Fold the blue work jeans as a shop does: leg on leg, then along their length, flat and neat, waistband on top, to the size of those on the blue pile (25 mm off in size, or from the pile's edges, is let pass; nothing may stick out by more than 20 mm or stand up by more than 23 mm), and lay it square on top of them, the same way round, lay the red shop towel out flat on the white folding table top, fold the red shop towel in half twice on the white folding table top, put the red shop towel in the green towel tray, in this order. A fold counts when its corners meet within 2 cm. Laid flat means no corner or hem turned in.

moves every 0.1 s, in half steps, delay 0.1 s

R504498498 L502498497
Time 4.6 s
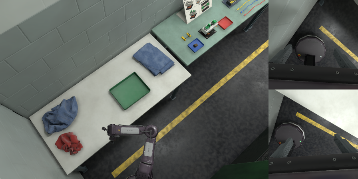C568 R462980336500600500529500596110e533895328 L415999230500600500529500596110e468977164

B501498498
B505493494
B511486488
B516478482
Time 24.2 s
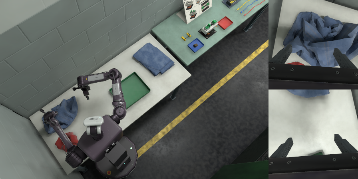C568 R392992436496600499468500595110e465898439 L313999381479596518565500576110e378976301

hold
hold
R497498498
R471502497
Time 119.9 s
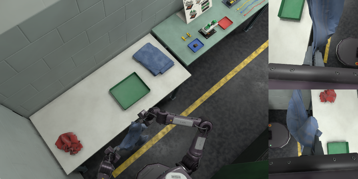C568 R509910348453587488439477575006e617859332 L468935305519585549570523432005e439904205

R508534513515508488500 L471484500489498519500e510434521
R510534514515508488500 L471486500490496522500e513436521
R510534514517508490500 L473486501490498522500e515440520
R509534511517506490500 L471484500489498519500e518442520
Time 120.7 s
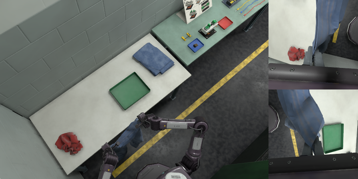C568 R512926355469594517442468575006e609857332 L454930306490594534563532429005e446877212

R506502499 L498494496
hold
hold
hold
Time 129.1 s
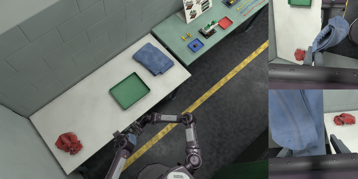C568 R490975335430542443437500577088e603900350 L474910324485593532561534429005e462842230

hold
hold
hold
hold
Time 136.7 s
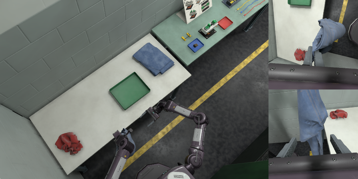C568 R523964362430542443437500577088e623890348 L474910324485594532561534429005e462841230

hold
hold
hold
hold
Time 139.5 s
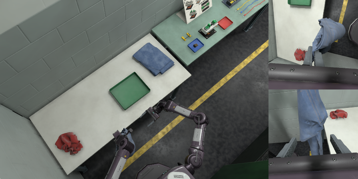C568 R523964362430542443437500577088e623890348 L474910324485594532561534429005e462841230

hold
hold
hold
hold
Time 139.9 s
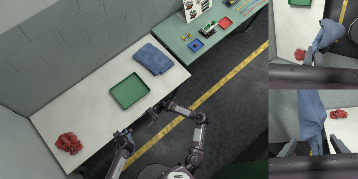C568 R523964362430542443437500577088e623890348 L474910324485594532561534429005e462841230

hold
hold
hold
hold
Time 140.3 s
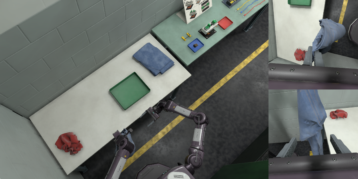C568 R523964362430542443437500577088e623890348 L474910324485594532561534429005e462841230

hold
hold
hold
hold
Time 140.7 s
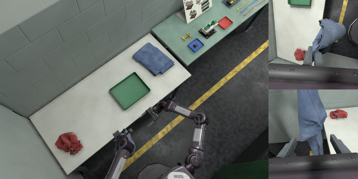C568 R523964362430542443437500577088e623890348 L474910324485594532561534429005e462841230

hold
hold
hold
hold
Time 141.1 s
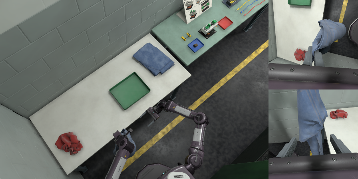C568 R523964362430542443437500577088e623890348 L474910324485594532561534429005e462841230

hold
hold
hold
R502500489500498500489 L502494497501510503500
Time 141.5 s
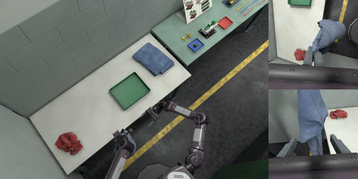C568 R523964362430542443437500577088e623890348 L474910324485594532561534429005e462841230

R504502483 L503494499497522508500
R505504482 L503494499496526509500
R507504483500498500500 L503494499497526508500
R508504481 L501494498497526508500
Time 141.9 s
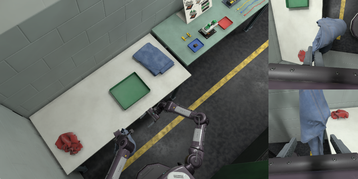C568 R524965360430542442436500577077e623890348 L474910325485594532548535419005e463841230

R508502481 L499494497496526509500
R507502483502498501500 L501496498496526509500e514494505
R506502485 L506494499497526508500
R505502482500498500500 L506488499497524508500
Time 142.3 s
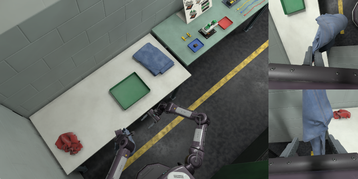C568 R525966357431542441435499576077e625891347 L474910325485594532530535411005e464840231

R505500482 L504490498497524508500
R504502483500498500500 L504494498496526509500
R506504485 L504496498496526509500
R506506485500498500500 L503494499497526508500
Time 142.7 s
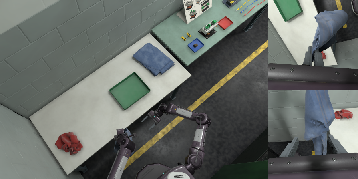C568 R526967354432542440434499575077e626891347 L476909326485594532507533406005e466838231

R506504485500498500500 L501494498497526508500
R505502482500498500500 L501494498496526509500
R507502483500498500500 L501494498496526509500
R506504485500498500500 L503494499497526508500
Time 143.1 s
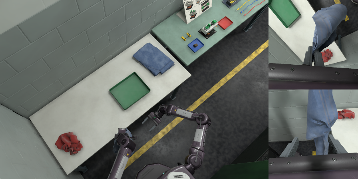C568 R528969351433542439433500574077e627891346 L476909327485594532486530406005e468837232

R506504485500498500500 L503496499497526508500
R504504483 L500496500498524511500e513492509
R504504483500498500500 L500496500498524511500
R507502483 L503494499497526508500
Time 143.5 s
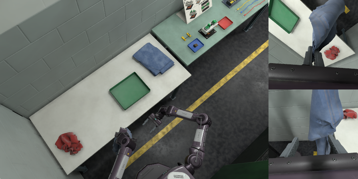C568 R529970348433541438432500573077e627891346 L476909328484593532465525410005e469836232

R506502485500498500500 L502494497496526509500
R506502485 L504494498496526509500
R507502483502498501500 L506494499497526508500
R507502483 L503494499497526508500
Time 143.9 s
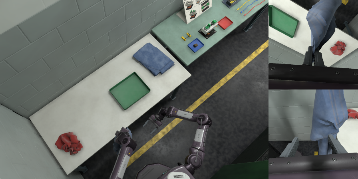C568 R530971346434541437431500572077e628891346 L476909329485594532448520417005e471835232

R504502483500498500500 L501496498496526509500
R503504485 L501496498496526509500
R503504485500498500500 L503494499496526509500e516492508
R504504483500498500500 L503492499496524509500
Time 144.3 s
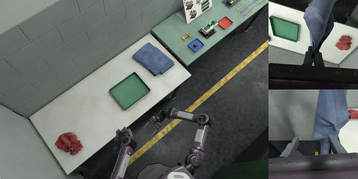C568 R531972343435541436430499571077e629891346 L477909330485594532431513428005e472834233

R507504483500498500500 L502494497497524508500
R507504483500498500500e500512500 L504494498497526508500
R505502482500498500500 L501494498496526509500
R506502485500498500500 L500494500496526509500
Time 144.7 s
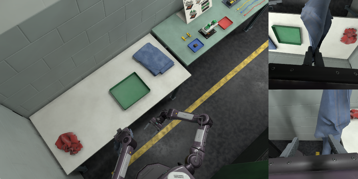C568 R532974340436541435429500570077e630893345 L477909331485594532417505445005e475832233

R506502487500498500500 L503494499497524508500
L502494497499514504500
R502498494e497508501
hold
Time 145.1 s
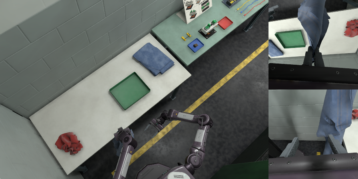C568 R533974338437541434428500569077e630893345 L478909331485594532410500457005e476831233

R501498496
hold
hold
hold
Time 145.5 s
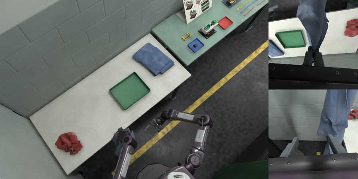C568 R533974338437541434428500569077e631894345 L478909331485594532410500457005e476831233

L502494494
hold
hold
hold
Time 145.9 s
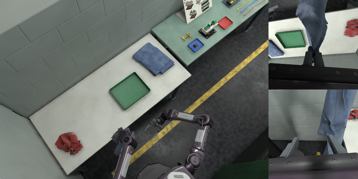C568 R533975338437541434428500569077e631894345 L478909331485594532410500457005e476831233

hold
hold
hold
hold
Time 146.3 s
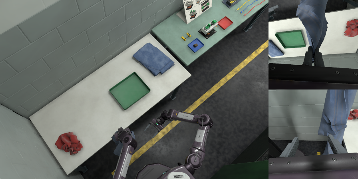C568 R533974338437541434428500569077e631894345 L478909331485594532410500457005e476831233

hold
hold
hold
hold
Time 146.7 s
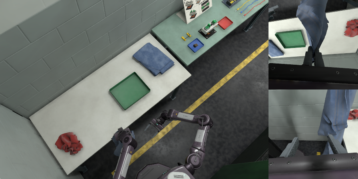C568 R533974338437541434428500569077e631894345 L478909331485594532410500457005e476831233

hold
hold
hold
hold
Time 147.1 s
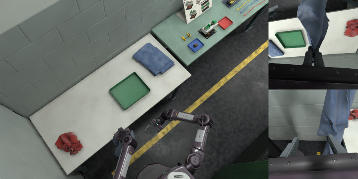C568 R533974338437541434428500569077e631894345 L478909331485594532410500457005e476831233

hold
hold
hold
hold
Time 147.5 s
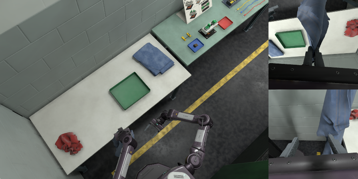C568 R533974338437541434428500569077e631894345 L478909331485594532410500457005e476831233

hold
hold
hold
hold
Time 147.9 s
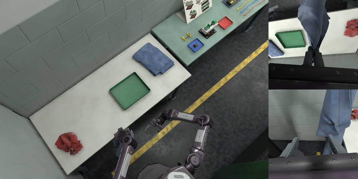C568 R533974338437541434428500569077e631894345 L478909331485594532410500457005e476831233

hold
hold
hold
hold
